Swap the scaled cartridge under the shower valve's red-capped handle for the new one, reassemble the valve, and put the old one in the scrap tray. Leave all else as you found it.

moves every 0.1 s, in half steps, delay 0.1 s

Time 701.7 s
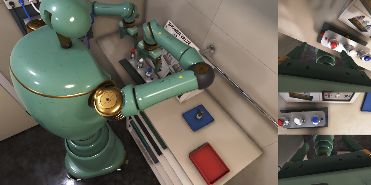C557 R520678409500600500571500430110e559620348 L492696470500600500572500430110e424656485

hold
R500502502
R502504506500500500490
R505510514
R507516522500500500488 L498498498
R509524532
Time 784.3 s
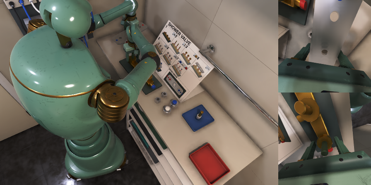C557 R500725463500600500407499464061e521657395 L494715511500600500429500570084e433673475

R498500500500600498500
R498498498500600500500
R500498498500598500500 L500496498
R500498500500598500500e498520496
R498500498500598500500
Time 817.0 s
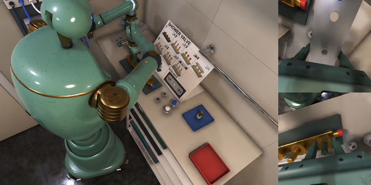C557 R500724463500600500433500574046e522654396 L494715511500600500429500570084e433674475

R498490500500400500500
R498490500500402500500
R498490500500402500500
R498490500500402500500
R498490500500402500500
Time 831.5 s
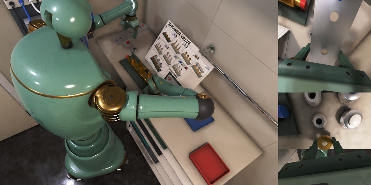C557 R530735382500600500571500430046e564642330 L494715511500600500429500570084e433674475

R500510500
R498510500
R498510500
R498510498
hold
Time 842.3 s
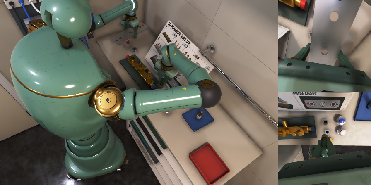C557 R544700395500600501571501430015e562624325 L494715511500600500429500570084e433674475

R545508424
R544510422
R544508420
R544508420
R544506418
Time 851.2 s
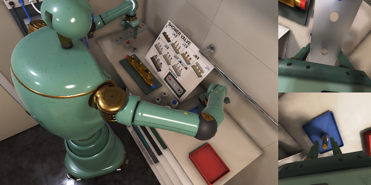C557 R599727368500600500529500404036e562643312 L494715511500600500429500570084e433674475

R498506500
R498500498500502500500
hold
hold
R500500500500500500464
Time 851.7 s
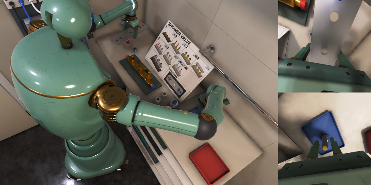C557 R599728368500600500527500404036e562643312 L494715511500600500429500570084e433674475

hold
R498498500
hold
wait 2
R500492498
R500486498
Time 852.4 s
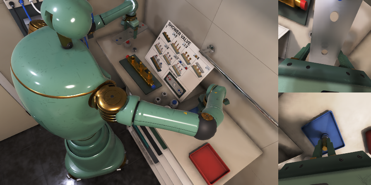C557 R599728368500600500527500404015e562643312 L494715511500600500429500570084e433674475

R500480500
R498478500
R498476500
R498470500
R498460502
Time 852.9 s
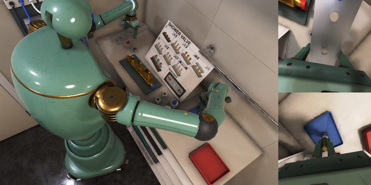C557 R599722368500600500527500404015e562640311 L494715511500600500429500570084e433674475

R494452502
R484446511
R471446519500498500500
R453456530
R440466541500496500500
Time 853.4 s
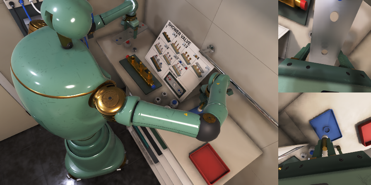C557 R592708372501600500527500404015e561635309 L494715511500600500429500570084e433674475

R434476547
R432480549500496502500
R430482549500496502500
R430484547500496500500
R428482547500496500500
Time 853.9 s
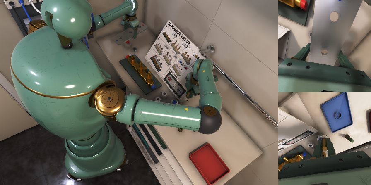C557 R576703384501600500531500405015e562633314 L494715511500600500429499570084e433674475

R428482547500496502500
R428482549
R430482551500496500500e500484552
R432484551500494500500
R434484553502494500500
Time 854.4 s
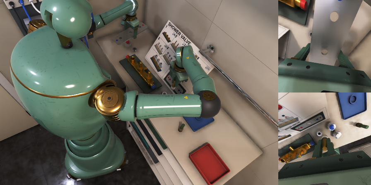C557 R556699399501600499534499406015e563630326 L494715511500600500429499570084e433674475

R436488555502492500500
R441490559500488502500
R443492561500486502500
R443494563502486500500
R443496563502486500500
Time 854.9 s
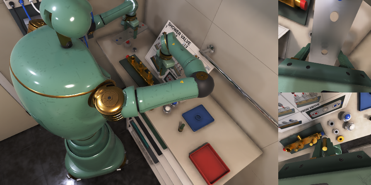C557 R540697415500600499544499410015e561628345 L494715511500600500429499570084e433674475

R445498563502486500500
R445498565502486500500
R445496567500486500500
R443496567500486500500
R443498567502488500500
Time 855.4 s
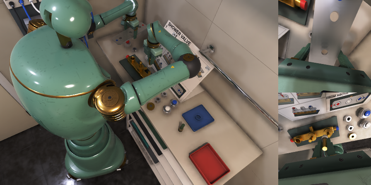C557 R523696436500600499557499418015e550628370 L494715511500600500429500570084e433674475

R445500565502488500500
R447500564502486500500
R449498564502486500500
R449498562502486500500
R453500556502488500500
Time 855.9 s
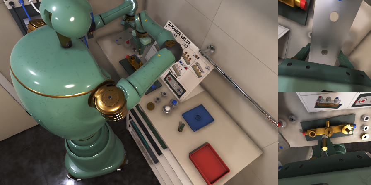C557 R508696454500600499567500425015e535630388 L494715511500600500429500570084e433674475

R458502548502490500500
R470506535502492500500
R481512525502494500500
R491518514
R494522508
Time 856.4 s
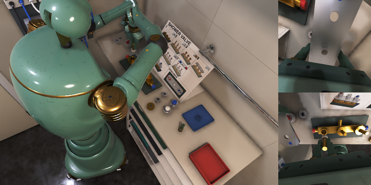C557 R500700463500600500571500430015e524633396 L494715511500600500429500570084e433674475

R498522502
R500524500
R500524500
R500524498
R498524498
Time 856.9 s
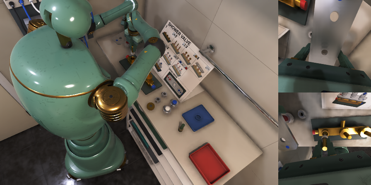C557 R500706464500600500571500430015e523637397 L494715511500600500429500570084e433674475

R498524498
R498518498
R498512500
hold
R498500498
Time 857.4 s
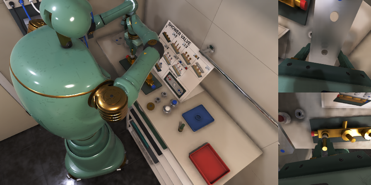C557 R500712464500600500571500430015e523641397 L494715511500600500429500570084e433674475

R500498498
hold
hold
R500500498
R502502498
R502504498
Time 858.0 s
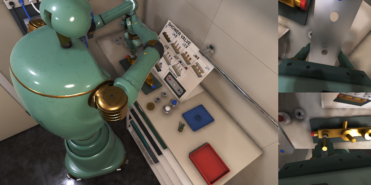C557 R500712464500600500571500430015e523641397 L494715511500600500429500570084e433674475

R502504498
hold
hold
hold
R498500500
R498504500
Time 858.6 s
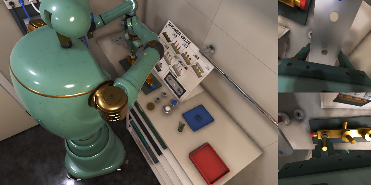C557 R501713464500600500571500430015e523641397 L494715511500600500429500570084e433674475

R498504498
R500504498
R500506498
R500506500
R500506500
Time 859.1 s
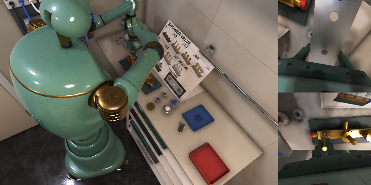C557 R501715464500600500571500430015e522643397 L494715511500600500429500570084e433674475

R500508498500500498500
R500510498
R500510500
R500508500
R500506498
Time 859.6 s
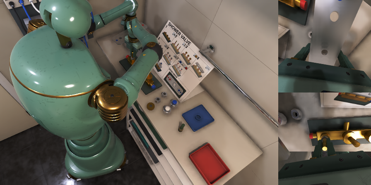C557 R500718464500600500571500430015e522644397 L494715511500600500429500570084e433674475

R500506498
hold
R500502500
R500504500
R500504498
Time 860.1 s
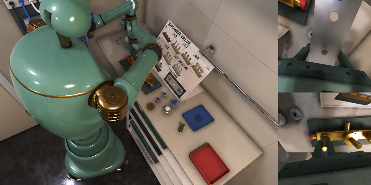C557 R500719464500600500571500430015e521645397 L494715511500600500429500570084e433674475

R500502498
hold
hold
R500502498
R500504498
R500506498
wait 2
R500504498
R500500498500500500525
hold
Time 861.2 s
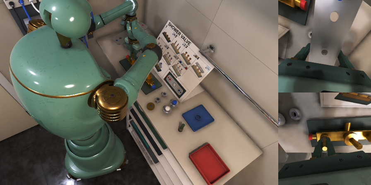C557 R501720464500600500571500430017e522646397 L494715511500600500429500570084e433674475

hold
hold
hold
R498498500
hold
hold
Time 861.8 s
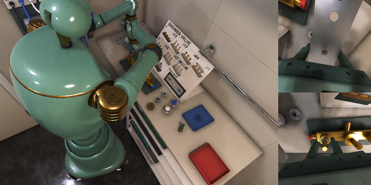C557 R501720464500600500571500430040e522646397 L494715511500600500429500570084e433674475

hold
R500492498
R500484498
R500470498
R498458498
R498450496
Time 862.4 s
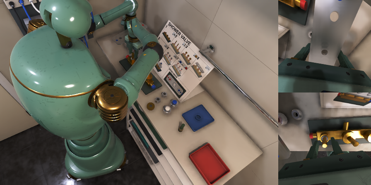C557 R501715464500600500571500430040e522643397 L494715511500600500429500570084e433674475

R502448490500500500505
R507456472e533474480
R516468451
R525484433
R528496421
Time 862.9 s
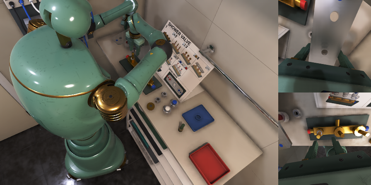C557 R503704456500600501571500430045e530635392 L494715511500600500429500570084e433673475

R530502417
R530506417498500500505
R530506419
R528506419
R528506417498500500503
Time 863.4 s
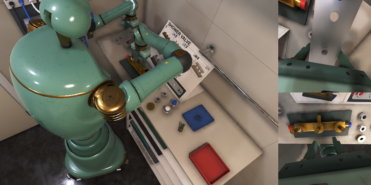C557 R512705434501600501571500430050e547632375 L494715511500600500429500570084e433673475

R528506415498500500505
R526508415e539506428
R528510415498500500503
R530508415
R530504415498500500503
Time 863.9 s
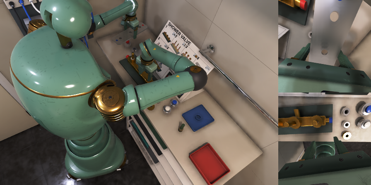C557 R520707408500600501571500430058e560632351 L494715511500600500429500570084e433674475

R530506417
R530510419498500500503
R527522425
R523532435
R518544451
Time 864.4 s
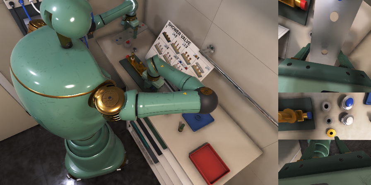C557 R528712387500600501571500430064e564634328 L494715511500600500429500570084e433674475

R513552467
R507558484
R502562494
R500556496
R500548496
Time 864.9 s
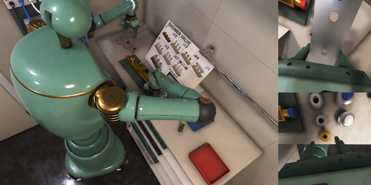C557 R530728383500600500571500430064e564642327 L494715511500600500429500570084e433674475

R500538500
R498528500500500500503
R498524500
R498524498
R500520498502500500495
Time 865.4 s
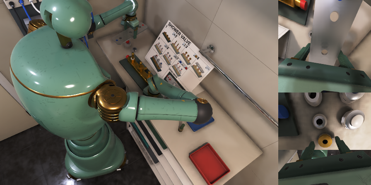C557 R530736383500600500571500430067e564647329 L494715511500600500429500570084e433674475

R502514498
R500506498500500500500
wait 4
R500500500
hold
hold
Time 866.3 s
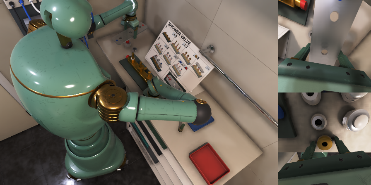C557 R530739383500600500571500430062e563649329 L494715511500600500429500570084e433674475

hold
R498498498500500500493
R498498498500500500460
R498498498500500500460
R498498498500500500490
R500498498500500500490
R500498498500500500490
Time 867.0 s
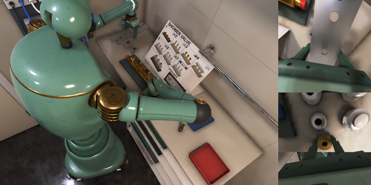C557 R530739382500600500571500430046e563649329 L494715511500600500429500570084e433674475

hold
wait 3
R498492500
R498484500
R498472500
R500460500
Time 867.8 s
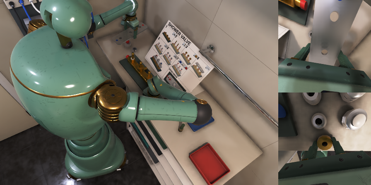C557 R530735383500600500571500430046e564647328 L494715511500600500429500570084e433674475

R500448500
R498438500
R496428502
R496422508
R491424522500498500500
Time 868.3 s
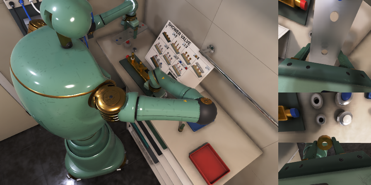C557 R530717383500600500571500430046e564637325 L494715511500600500429500570084e433674475

R484432541500496500500
R479448559500492500500
R475464569500488500500
R471480575500486500500
R468490578500486500500
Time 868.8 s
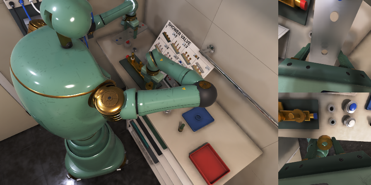C557 R524705400500600500577500437046e562630342 L494715511500600500429499570084e433674475

R468494580502488500500
R470494579502488500500
R470494579502488500500
R470494579502488500500
R468496578502488500500
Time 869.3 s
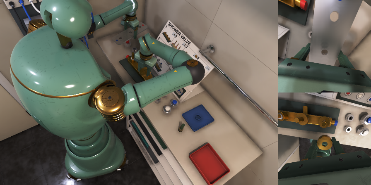C557 R515703422500600499584500446046e554630365 L494715511500600500429499570084e433674475

R468498578502488500500
R470496579502488500500
R470494581502488500500
R470496579502488500500
R470496577502490500500
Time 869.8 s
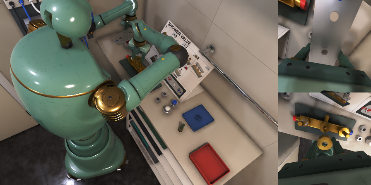C557 R507703442500600499590500455046e544630380 L494715511500600500429499570084e433674475

R471496573502490498500
R475498565502490498500
R482502553502492500500
R490508541502492500500
R495516524
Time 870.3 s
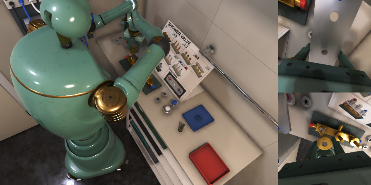C557 R501703460500600499593500464046e527633394 L494715511500600500429500570084e433674475

R497520514
R498522506
R500522502
R500518500
R500514498
